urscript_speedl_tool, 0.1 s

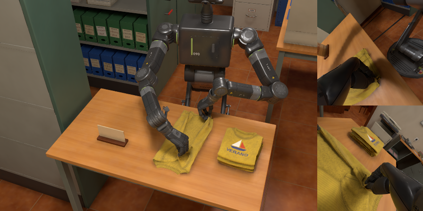R 46 1207 1122, 0 100 0, 96 0 -28, 0, tips 12 44 124, 22 49 125, 2 52 127, -13 47 122, -28 49 109. L 207 1225 1384, 22 97 -9, 90 -24 -37, 0, tips 15 -42 125, 22 -51 126, 3 -50 125, -12 -47 122, -27 -49 110. Base. Camera 1260, -3 64 77, 100 5 0

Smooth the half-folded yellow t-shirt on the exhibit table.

speedl(in_tool([0.003, -0.008, 0.001, -0.02, -0.02, -0.09]), a=5) # right
rq_move(255) # right
set_thumb([0.000, 0.000, 0.000]) # right
set_index([0.000, 0.000, 0.000]) # right
set_middle([0.000, 0.000, 0.000]) # right
set_ring([0.000, 0.000, 0.000]) # right
set_little([0.000, 0.000, 0.000]) # right
speedl(in_tool([0.004, -0.001, 0.000, 0.00, 0.00, 0.00]), a=5) # left
rq_move(255) # left
set_thumb([0.000, 0.000, 0.000]) # left
set_index([0.000, 0.000, 0.000]) # left
set_middle([0.000, 0.000, 0.000]) # left
set_ring([0.000, 0.000, 0.000]) # left
set_little([0.000, 0.000, 0.000]) # left
set_base([0.000, 0.000, 0.00])
